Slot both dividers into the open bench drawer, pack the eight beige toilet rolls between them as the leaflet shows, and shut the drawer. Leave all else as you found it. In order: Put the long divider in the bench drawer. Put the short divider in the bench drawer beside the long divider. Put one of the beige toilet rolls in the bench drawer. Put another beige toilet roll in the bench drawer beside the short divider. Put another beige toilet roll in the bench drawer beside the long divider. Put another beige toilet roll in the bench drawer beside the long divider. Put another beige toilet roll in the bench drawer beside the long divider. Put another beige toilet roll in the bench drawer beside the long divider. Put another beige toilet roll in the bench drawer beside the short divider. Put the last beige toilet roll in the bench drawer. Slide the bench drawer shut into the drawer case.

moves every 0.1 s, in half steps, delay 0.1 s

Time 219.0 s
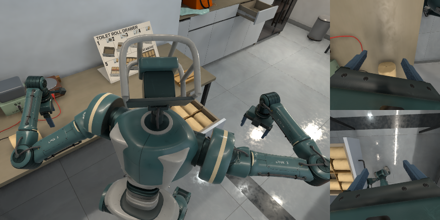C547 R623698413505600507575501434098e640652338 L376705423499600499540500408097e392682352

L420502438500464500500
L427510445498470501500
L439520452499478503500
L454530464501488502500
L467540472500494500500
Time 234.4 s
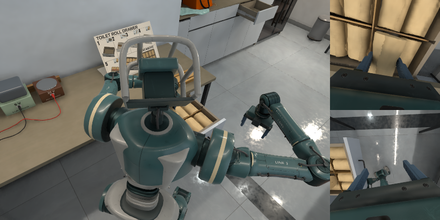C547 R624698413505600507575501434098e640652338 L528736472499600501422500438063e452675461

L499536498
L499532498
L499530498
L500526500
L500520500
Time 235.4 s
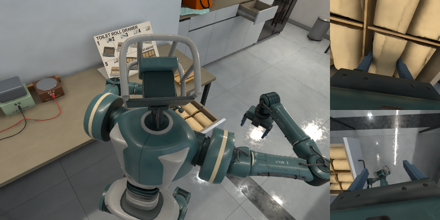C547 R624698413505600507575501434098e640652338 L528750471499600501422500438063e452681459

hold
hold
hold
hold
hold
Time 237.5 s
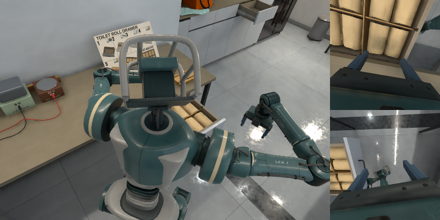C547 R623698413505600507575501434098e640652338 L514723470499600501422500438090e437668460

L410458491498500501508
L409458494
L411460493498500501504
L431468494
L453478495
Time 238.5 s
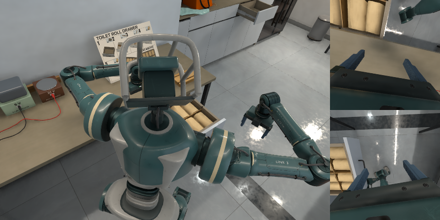C547 R624698413505600507575501434098e640652338 L483708467499600501422500438110e408660448

R473528503507504510496
R457546505512506514497
R443558509515506519500
R436564509516506520497
R436564509516508520500
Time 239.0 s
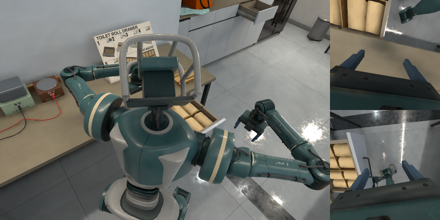C547 R613709415493598516571516432089e639654335 L483708467499600501422500438110e408660448

R435564507517508522497
R435564507517508522500
R435564507517508522497
R433564509517508522500
R436562509516508520497
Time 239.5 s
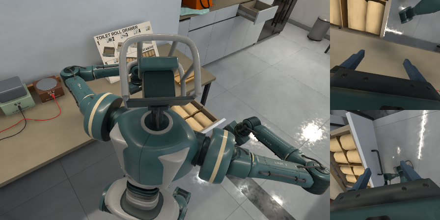C547 R597726417477592531561538431083e639657334 L483708467499600501422500438110e408660448

R440560511515508519500
R450554512512506514497
R465548512507502507500
R475546512502500503497
R480544513e498522537
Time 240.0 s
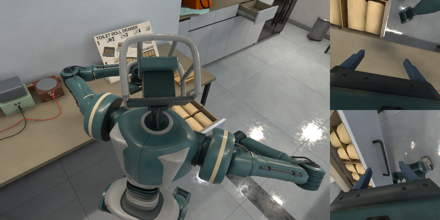C547 R582741420466584543551554433077e639664341 L483708467499600501422500438110e408660448

R483542514500500500497
R486538514
R489534512502500499497
R490528514
R489526512500500500497
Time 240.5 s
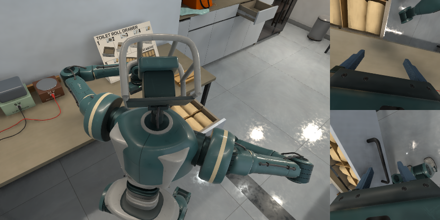C547 R577753424466583543551555434068e638672350 L483708467499600501422500438110e408660448

R489524512
R492518510500502500497
R494514509
R498508504499500498497
hold
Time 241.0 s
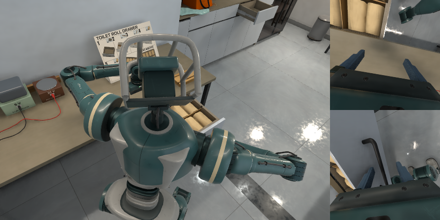C547 R575758427466583544550556434061e637676353 L483708467499600501422500438110e408660448

R500500500500500500497
hold
R500500500500500500497
hold
R500500500500500500497
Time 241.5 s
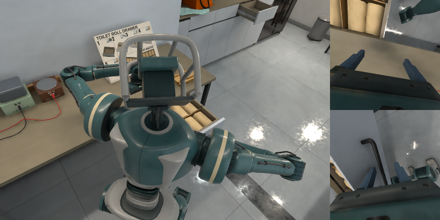C547 R575758427466583543550555433052e637676354 L483708467499600501422500438110e408660448

hold
R500500500500500500497
hold
R500500500500500500497
hold
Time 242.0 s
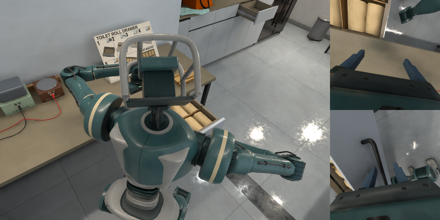C547 R575758427466583543550555433046e637676354 L483708467499600501422500438110e408660448

R500500500500500500497
hold
R500500500500500500497
hold
R500500500500500500497
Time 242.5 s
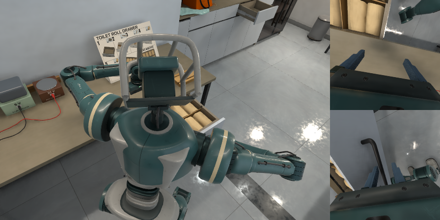C547 R575758427466583543550555433037e637676354 L483708467499600501422500438110e408660448

hold
R500500500500500500496
R498500501
R498500504
R496500508e500498514
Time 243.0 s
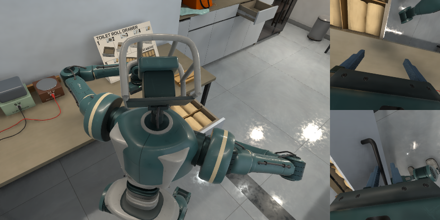C547 R575758427466583543550555433030e637676354 L483708467499600501422500438110e408660448

R494498509
R493498507
hold
R498500501
R500500500500500500493
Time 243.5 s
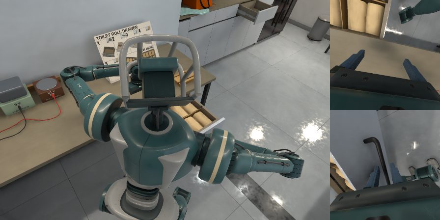C547 R573758429466583543550555433030e636676356 L483708467499600501422500438110e408660448

R500500500
R500500500500500500493
hold
R500500500500500500493
hold
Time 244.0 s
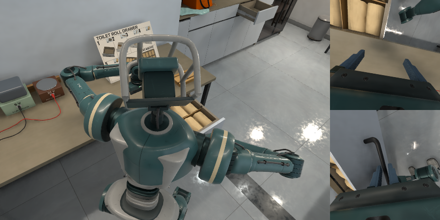C547 R573758429466583543550555433018e636676356 L483708467499600501422500438110e408660448

R500500500500500500496
hold
hold
hold
R500500500498500501497
R500500500498500501497
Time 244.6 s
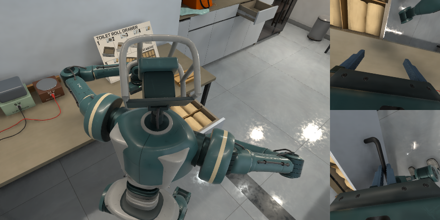C547 R573758429466583543551555434010e636676356 L483708467499600501422500438110e408660448

hold
R500500500500502500497
R500500500500502500497
hold
hold
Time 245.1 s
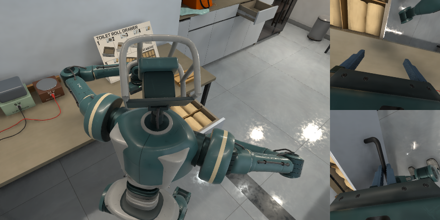C547 R573758429466583543551555434010e636676356 L483708467499600501422500438110e408660448

R498500504
R493500507498500501497
R488500515
R483500521
R477500527
R474500532
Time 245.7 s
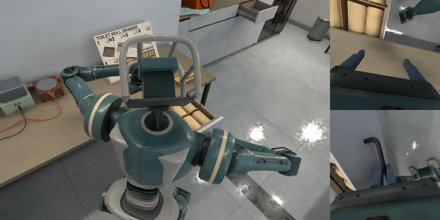C547 R571758432466584543551555433010e636677359 L483708467499600501422500438110e408660448

R469500540
R467500544501502502497
R467500544
R467500544e478512546
R467500544
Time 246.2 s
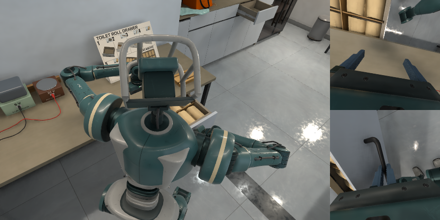C547 R562758444466584543551555433010e630683372 L483708467499600501422500438110e408660448

R466500542
R467500541
R467500541
R467500541
R467500541e472504541
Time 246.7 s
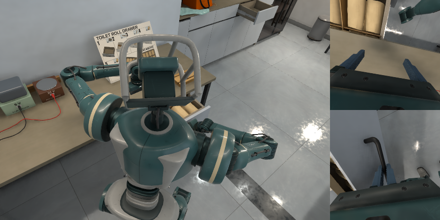C547 R554758454466584543551555434010e624686381 L483708467499600501422500438110e408660448

R467500541
R467500541
R467500541
R467500541
R467500541
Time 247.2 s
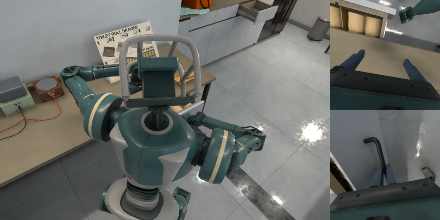C547 R545758465466584543551555433010e616687392 L483708467499600501422500438110e408660448

R467500541
R467500541
R467500541e461498536
R471500536
R477500530
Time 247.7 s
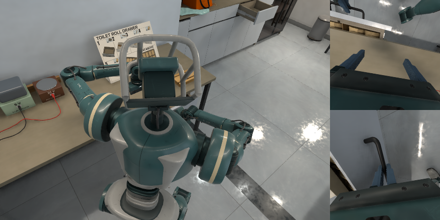C547 R536758476466584543551555434010e605688402 L483708467499600501422500438110e408660448

R482500524
R486500519
R488500518
R486500519
R490500517
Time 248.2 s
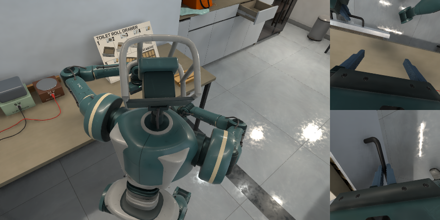C547 R531758483466584543551555434010e598688407 L483708467499600501422500438110e408660448

R493500512
R497500507
R501500502500502500497
R503500501500502500497
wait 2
R503500501500502500497
R503500501500502500497
R503500501500502500497
R503500501500502500497
R503500501500502500497
R503500501500502500497
R501500502500502500497
R499500506
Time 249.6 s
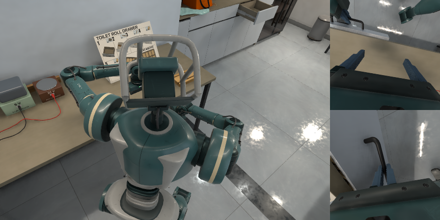C547 R530758484465583543551555434010e596688408 L483708467499600501422500438110e408660448

R497500507
R497500507
R497500507
R497500507
R497500507
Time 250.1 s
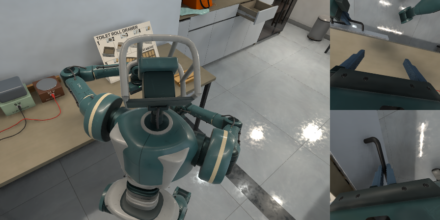C547 R528758486465583543551555434010e594688409 L483708467499600501422500438110e408660448

hold
R498500504
hold
hold
R501500502500502500514
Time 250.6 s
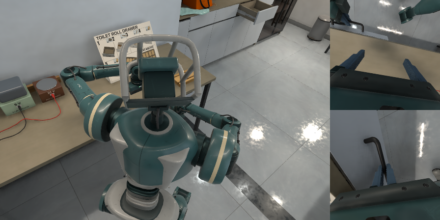C547 R528758486466584543551555434010e593688409 L483708467499600501422500438110e408660448

R502500499500502500517
hold
hold
hold
R500500500
R501496497
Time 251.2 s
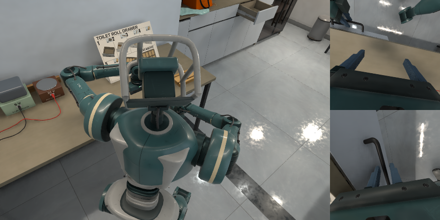C547 R528758486466584543550555433027e593688409 L483708467499600501422500438110e408660448

R504488495
R509480492
R511476488
R512472485
R513472484500500500515
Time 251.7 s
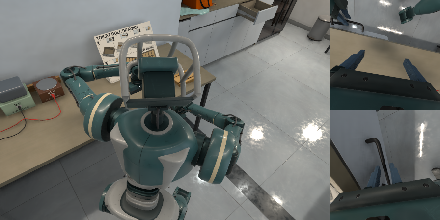C547 R530754484466584543550555433027e597687408 L483708467499600501422500438110e408660448

R515470480
R519464475500498500530e537476487
R523460470
R526460468498500501532
R526460468
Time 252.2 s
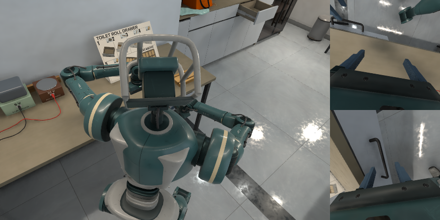C547 R535745478466583543551555434059e606682404 L483708467499600501422500438110e408660448

R526460468500500500533
R526460468
R526462470500500500524
R519470475
R512480482
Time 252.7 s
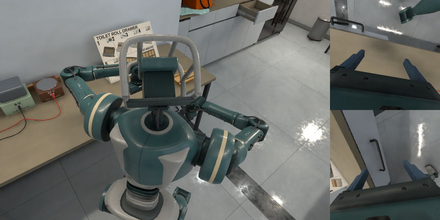C547 R543733468466583544550555433108e618676396 L483708467499600501422500438110e408660448

R506490491
hold
hold
R501500502
hold
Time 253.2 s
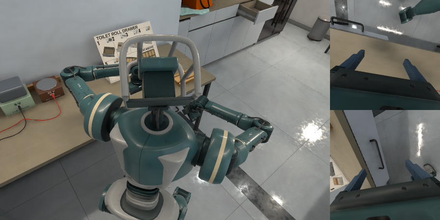C547 R544731467466583543550555433110e619675395 L483708467499600501422500438110e408660448

hold
hold
hold
hold
hold
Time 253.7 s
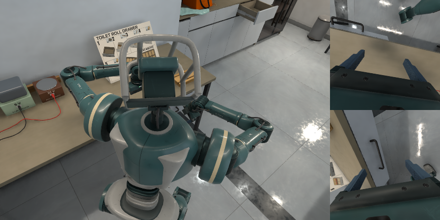C547 R544731467466583543550555433110e619675395 L483708467499600501422500438110e408660448

done
